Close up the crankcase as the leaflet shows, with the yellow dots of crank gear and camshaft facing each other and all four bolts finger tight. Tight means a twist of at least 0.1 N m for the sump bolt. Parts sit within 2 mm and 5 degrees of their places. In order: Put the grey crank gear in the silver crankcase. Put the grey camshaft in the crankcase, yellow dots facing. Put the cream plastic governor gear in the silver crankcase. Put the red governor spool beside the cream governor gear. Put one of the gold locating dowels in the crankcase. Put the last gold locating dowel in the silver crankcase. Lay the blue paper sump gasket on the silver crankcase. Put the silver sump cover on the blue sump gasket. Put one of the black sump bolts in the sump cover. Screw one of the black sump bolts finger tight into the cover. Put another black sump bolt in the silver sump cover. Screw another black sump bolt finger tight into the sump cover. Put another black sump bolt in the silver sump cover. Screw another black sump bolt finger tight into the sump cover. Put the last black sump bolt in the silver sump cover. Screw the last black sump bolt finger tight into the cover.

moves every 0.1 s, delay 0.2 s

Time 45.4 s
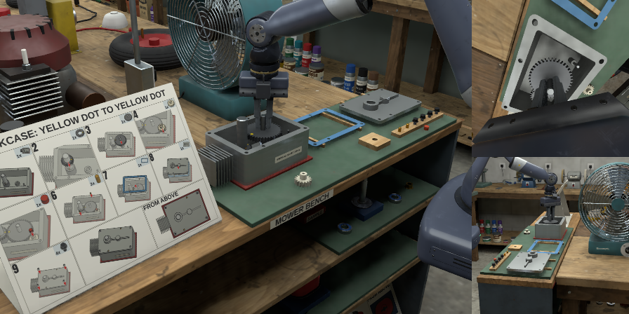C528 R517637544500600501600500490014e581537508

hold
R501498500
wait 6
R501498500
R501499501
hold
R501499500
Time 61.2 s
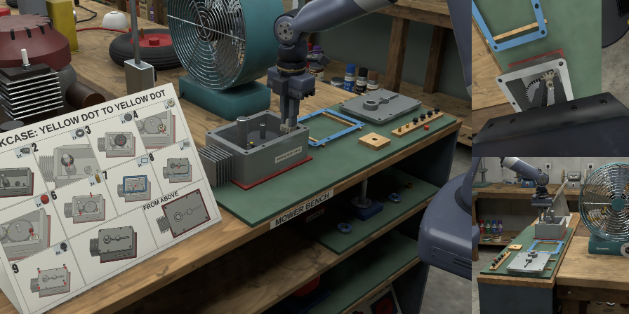C528 R532636546500600501566501425014e591530507

R501502500
R501502500
R501502500
R501502500
R501502500
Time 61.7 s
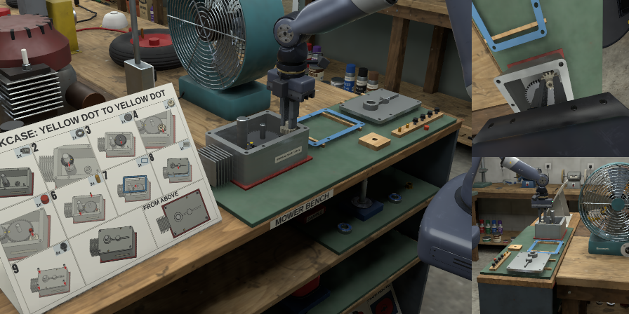C528 R532637546500600501566500425014e590531507

R501502500
R501502500
R501503500
hold
R501502500
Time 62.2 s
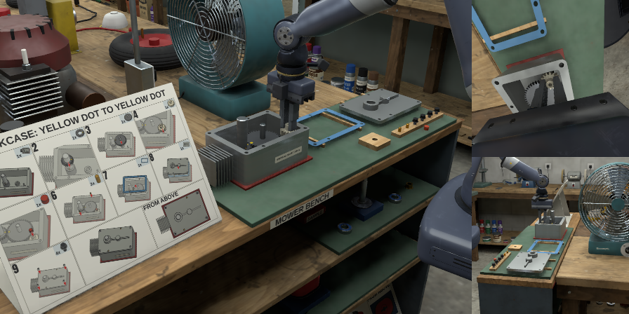C528 R532639546500600501566501425014e590531507

R501502500
R501502500
hold
hold
hold
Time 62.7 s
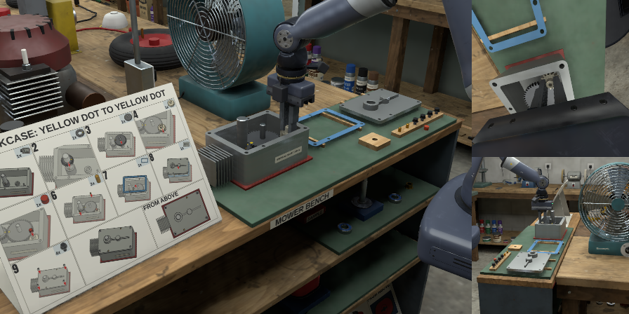C528 R532640546500600501566500425014e589531508

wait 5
R501501500
hold
R501502500
R501502500
R501502500
R501501500
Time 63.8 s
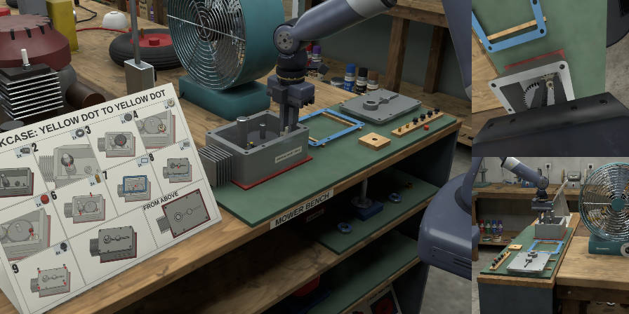C528 R532641546500600501566501425014e589532508

R501501500
R501502500
R501502500
R501502500
hold
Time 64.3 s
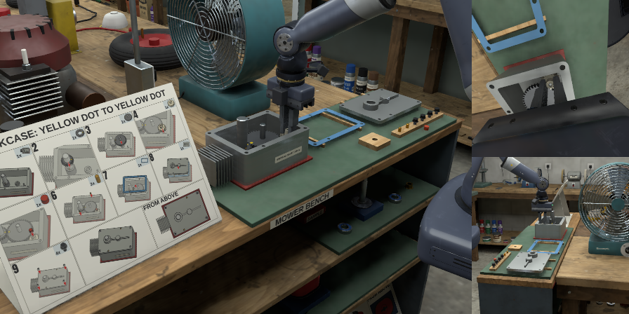C528 R532642546500600501566501425014e588532508

R501502500
hold
R501502500
hold
R501501500
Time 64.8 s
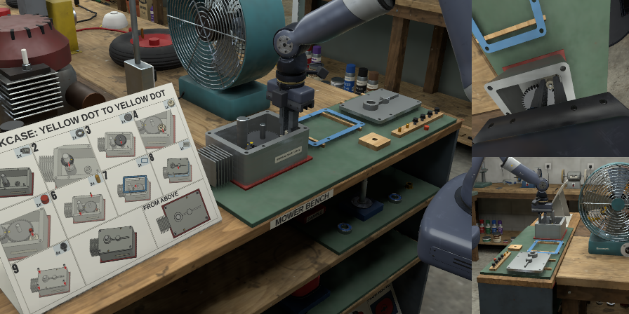C528 R532644546500600501566500425014e588533509

R501501500
R501502500
R501503500
R501499500
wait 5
R501500500500500500514
R501500500500500500505
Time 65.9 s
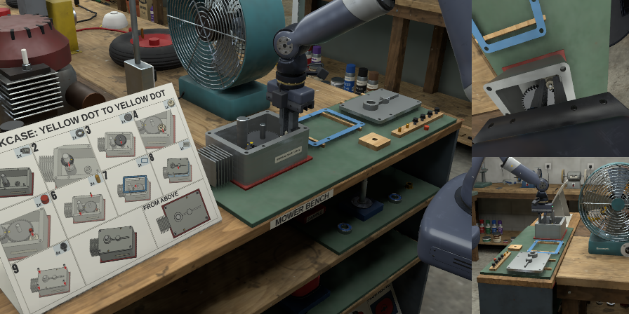C528 R532644546500600501566501425014e588533509

hold
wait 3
R501492500
R501485499
R501481499
R501482500
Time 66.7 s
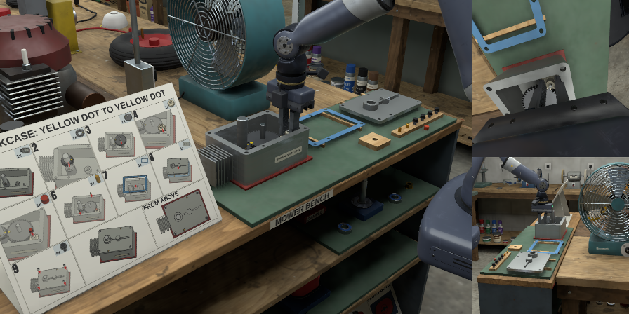C528 R532642546500600501566501425019e589532508

R502482500
R502483500
R501489500
hold
hold
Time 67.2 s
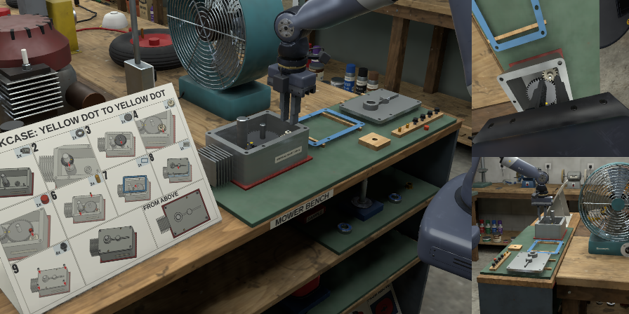C528 R533633545500600501566501425019e592529506

hold
hold
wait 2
R515499506500493500508
R528499512500486500500
R533497516500484500500
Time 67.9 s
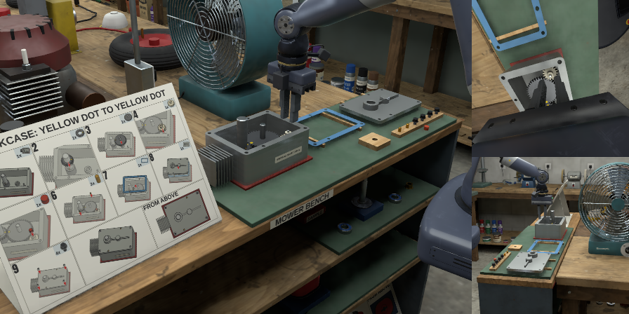C528 R534633546500600501569500428020e593528506

R532497516500484500500
R532498516500484500500
R532499516500484500500
R532499517500484500500
R533499517500484500500
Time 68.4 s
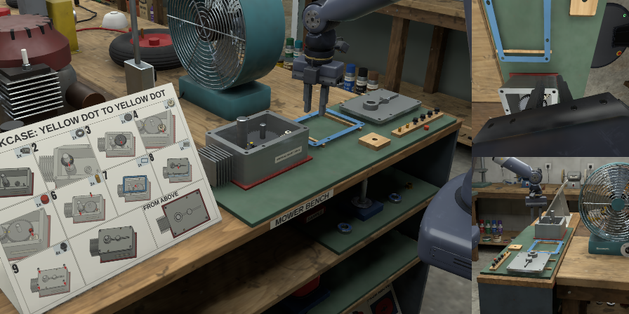C528 R552632555500600501588501452027e603525507

R533498516501484499500
R534498515501483499500
R534498515500483500500
R534499516500484500500
R535503516500484499500
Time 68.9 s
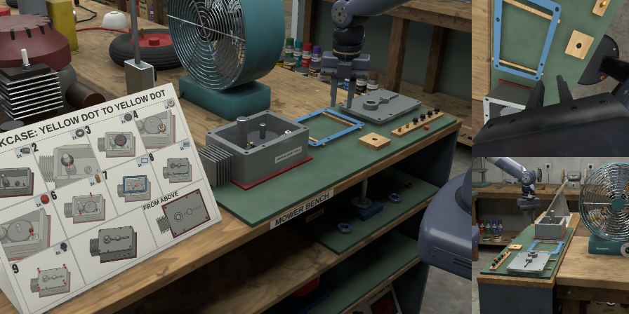C528 R570631564499600501598501481027e611523508

R539508516500484499500
R539511514500484500500
R539511513500484500500
R538511512501484499500
R538510513501484499500
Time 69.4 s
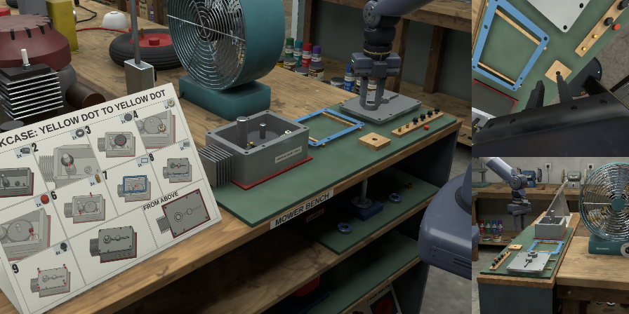C528 R590635572499600500599501512027e618523512

R539509514500484499500
R540508514500484500500
R539508514500484500500
R539510514500484499500
R539511515501484499500
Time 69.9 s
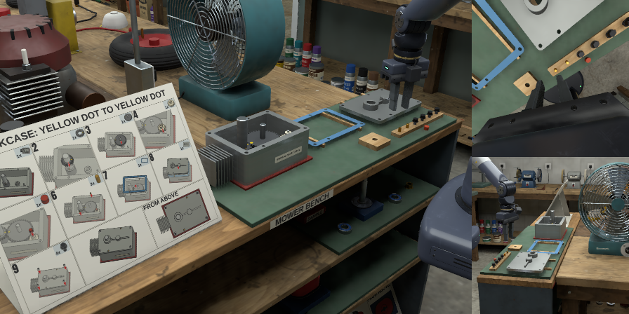C528 R612641579499600500591501541027e624524518

R538510515501485499500
R526511511500489500500
R514513506500493500500
R508513504501496499500
R507513504501496499500
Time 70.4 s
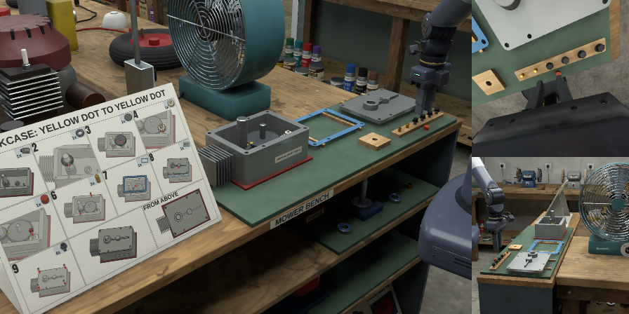C528 R628647585499600500579501561027e630528526

R507513505500496500500
R507512504500496500500
R505507502
R502503500
R500500500
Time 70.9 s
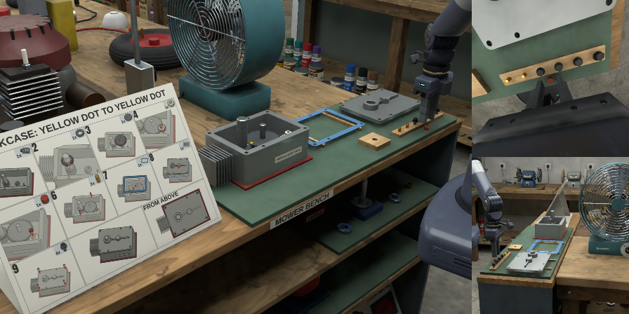C528 R631653587500600501575500566027e632532531

hold
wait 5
R499500499
hold
hold
hold
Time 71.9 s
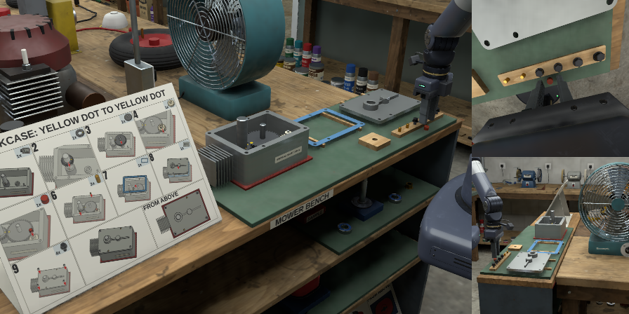C528 R631654587500600501575500566027e632532531

R500503498
R499506498
R499507498
R500507498
R500508498
R500507498500501500500
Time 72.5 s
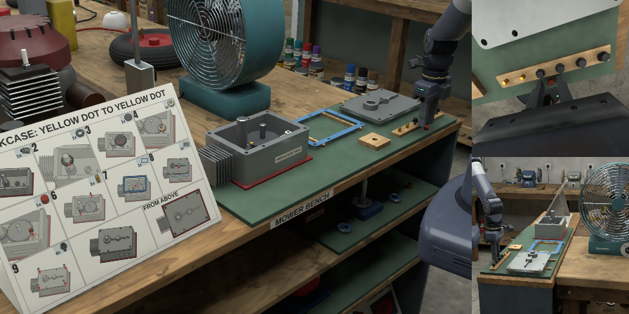C528 R631657587500600501575500566027e632533533

hold
hold
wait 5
R501500500
R502501500500500500473
hold
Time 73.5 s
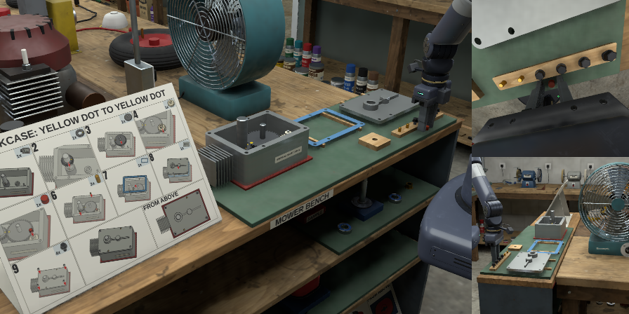C528 R631659586500600501576500565027e632534534

hold
hold
hold
hold
hold
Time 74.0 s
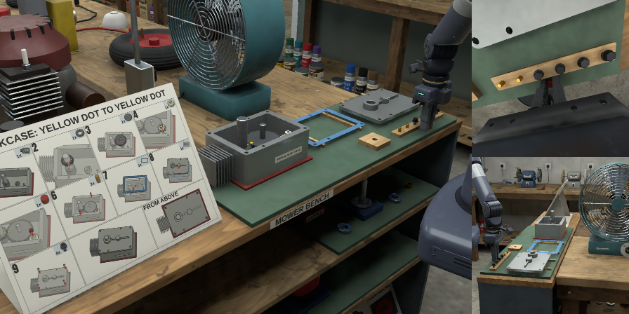C528 R631659586500600501576500565012e632534534

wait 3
R500489499
R499478499
R499473499
R498475498
R485479493
R470483487
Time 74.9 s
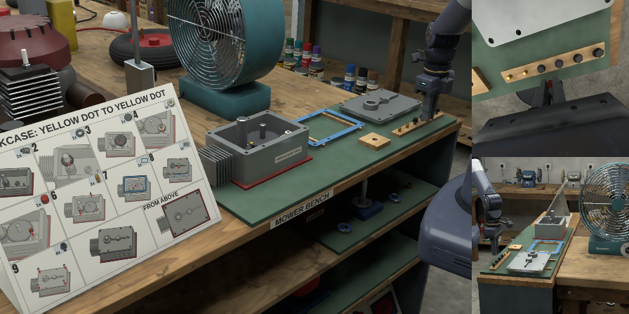C528 R631649586500600501576500565012e632529527

R463486484
R463486484
R463486483
R464486483
R464486483
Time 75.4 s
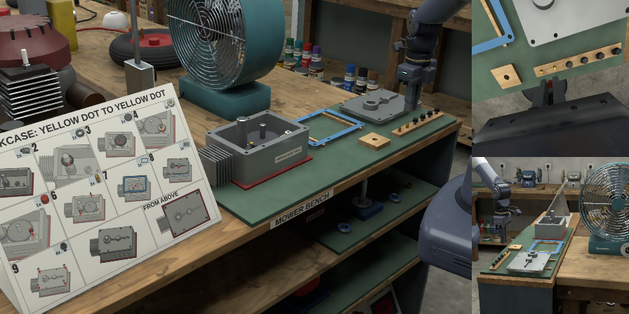C528 R612640578500600501576499565012e624524517

R463485483
R463485485500499501500
R463486486
R463492485
R463497483
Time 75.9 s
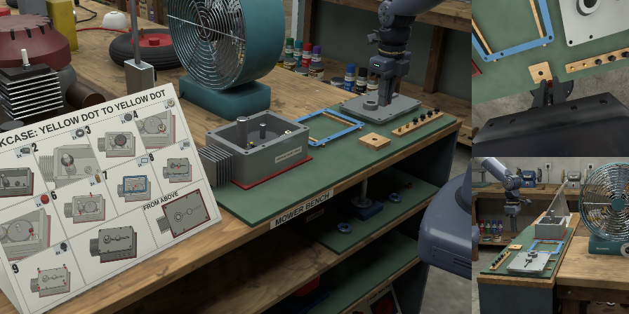C528 R592633570500600501575499566012e619521509

R463499483
R464499484
R464499486
R464499486
R464498486
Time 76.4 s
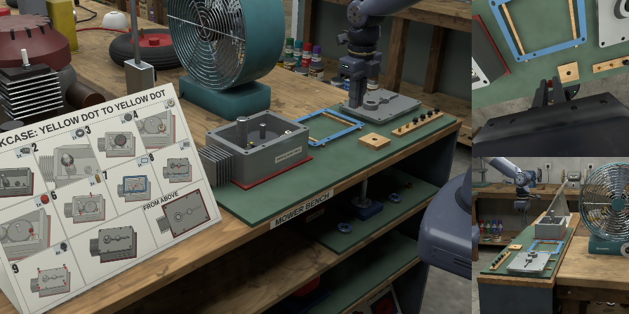C528 R571632562500600501575499566012e612522507

R464498485
R463499485
R463499485
R464499485
R464499484
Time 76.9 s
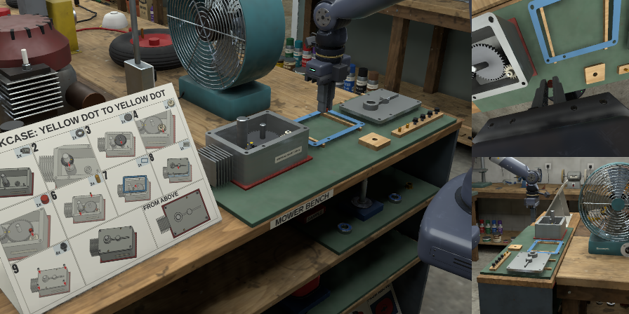C528 R551631554500600501575499566012e602525506

R465500484
R467500486
R479503491
R492507496
R498508498
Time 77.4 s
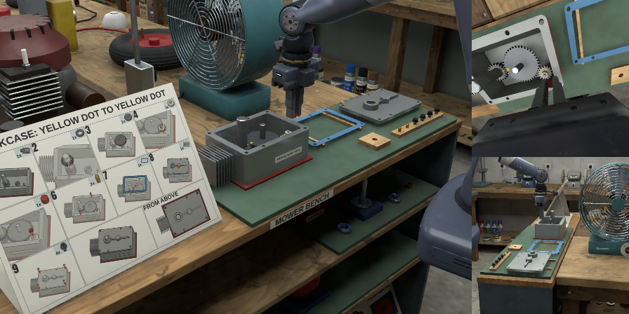C528 R533632547500600501575499566012e593529506

R499508499
R498508499
R498507498
hold
R501501500
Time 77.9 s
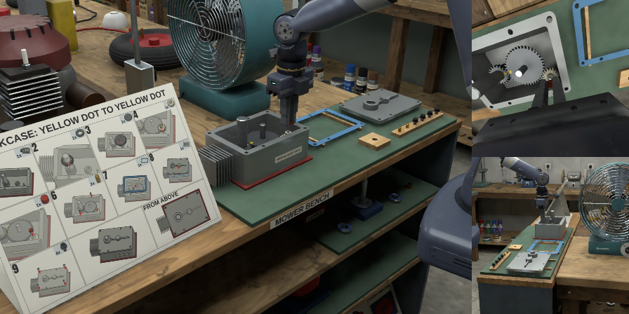C528 R532636546499600501575500566012e590530507

hold
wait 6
R502499500
hold
R501499500
hold
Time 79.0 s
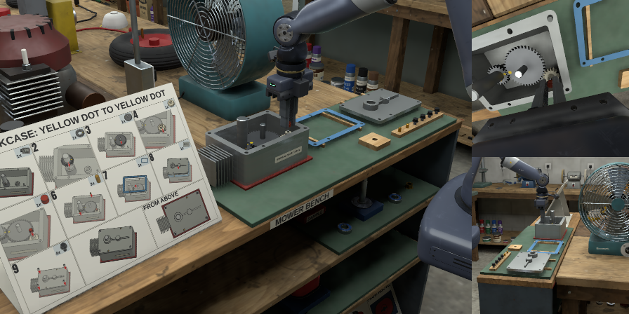C528 R532637546499600501575500566012e590530507

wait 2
R501500500
R501501500
R501502500
R501502500
R501502500
R501502500
R501502499
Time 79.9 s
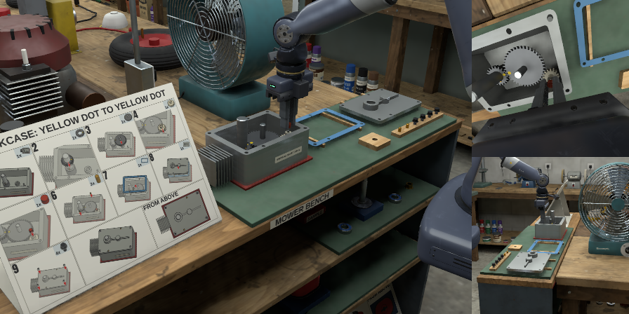C528 R532638546499600501575500566012e590531507

hold
R501500500
hold
R501500500
hold
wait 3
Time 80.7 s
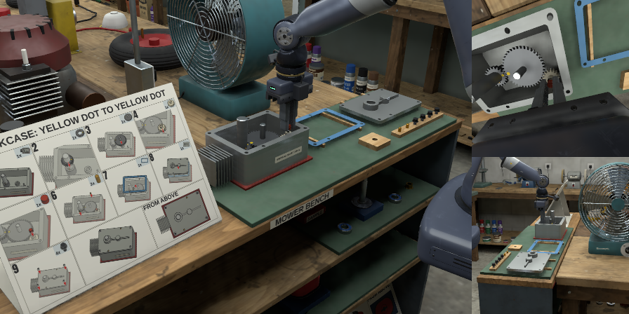C528 R532639546499600501575500566012e590531507

R502500500
R502501499
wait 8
R501500500
hold
R501501500
R501501500
R501501500
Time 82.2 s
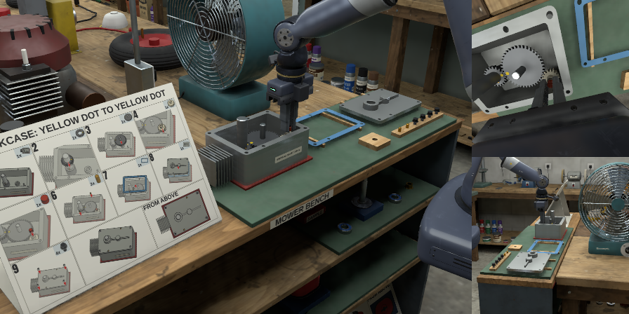C528 R532640546499600501575500566012e590531507

R501502500
hold
R502503499
hold
R501501499
R501501499
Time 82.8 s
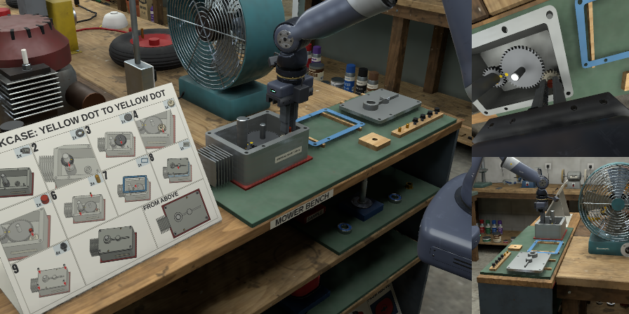C528 R532641546499600501575500566012e589531508

R501502499
hold
R501499500
R501499499
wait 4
R501500499
R501501499
R501502499
R501503499
R501504499
R501505499
R501506499
R501507500
R501508500
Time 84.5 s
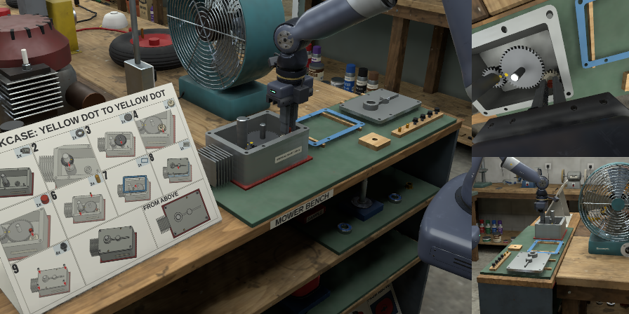C528 R532641546499600501575500566012e589532508

R501509500
hold
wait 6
R502506499
R502504499
R502502500
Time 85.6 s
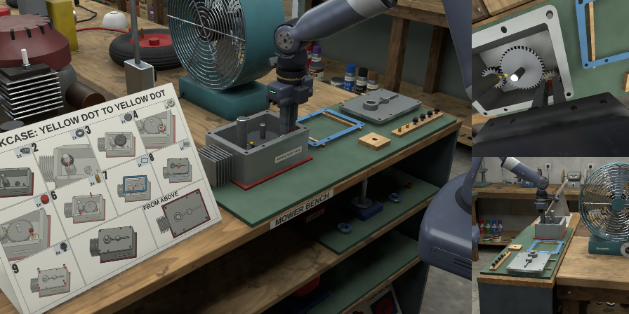C528 R532641546499600501575500566012e589532508

R502500500
R501499499
R501498499
hold
R501497499
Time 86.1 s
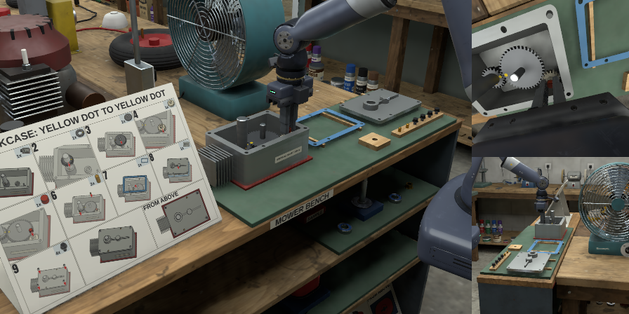C528 R532641546499600501575500566012e589532508

hold
hold
R502498499
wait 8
R501497499
R501496499
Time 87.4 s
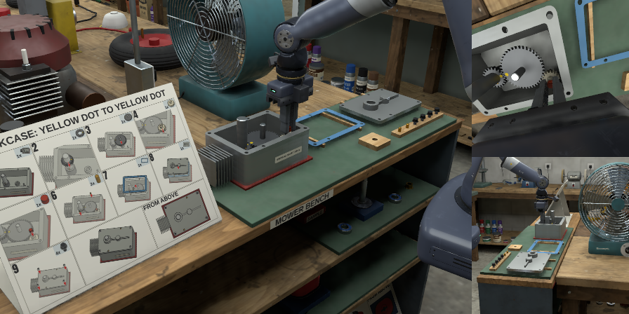C528 R532640546499600501575500566012e589531508

R501495499
R501495500
R500495500
R500496500
hold
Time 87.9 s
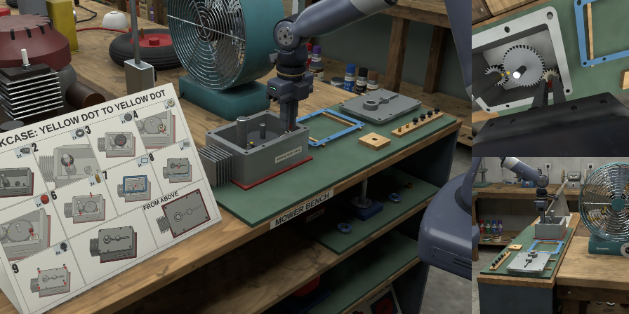C528 R532638545499600501575500566012e590531507

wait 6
R501500500
R502501500
R502502500
R501502500
R501502500
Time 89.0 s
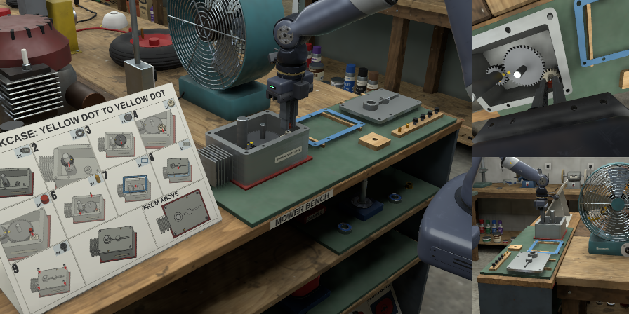C528 R532638546499600501575500566012e590531507

R501502501
R501502501
hold
hold
hold
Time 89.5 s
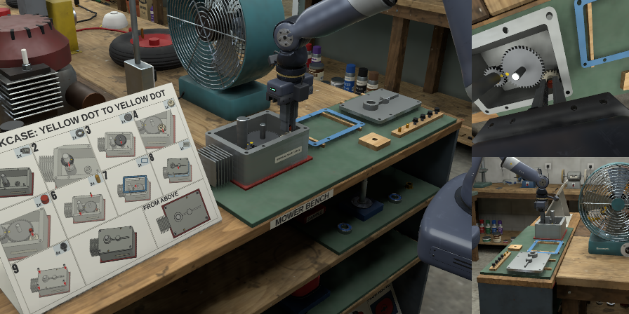C528 R532639546499600501575500566012e589531508

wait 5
R501500500
R501501500
hold
R501501499
hold
hold
hold
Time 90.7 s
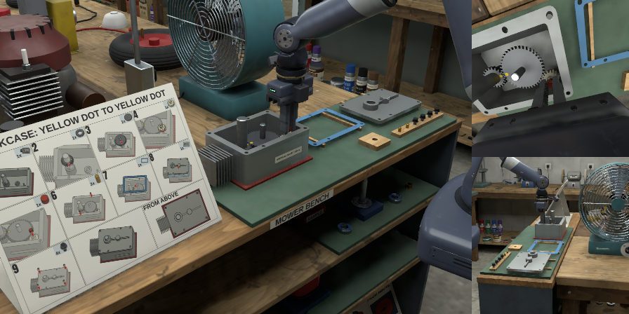C528 R532640546499600501575500566012e589531508

hold
hold
hold
hold
hold
hold
hold
R501500500
R501501499
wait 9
R501500500
R501501499
hold
hold
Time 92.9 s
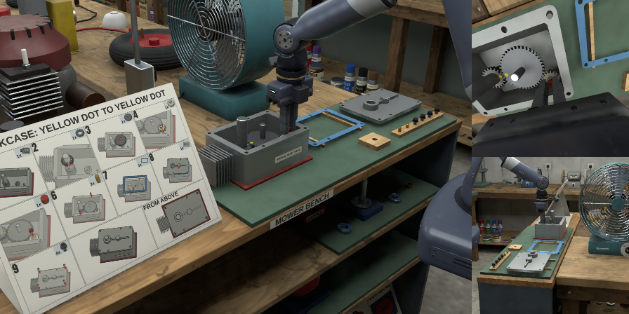C528 R532641546499600501575500566012e589532508

hold
hold
hold
hold
hold
hold
R501500499
R501501499
hold
R501502499
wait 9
R501503500
hold
hold
hold
hold
hold
hold
hold
hold
R501502499
R501500499500500499514
R501500499500500500507
hold
hold
